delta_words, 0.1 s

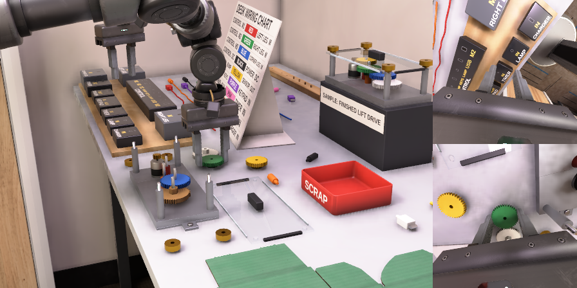R -25 452 1138, 0 100 0, -94 0 -33, 47. L -240 318 1390, 0 100 0, -81 0 -59, 35. Base. Camera 1272, -1 35 94, 100 3 0

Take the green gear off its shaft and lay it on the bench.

R near 1 open 13 L right 0 B500500500
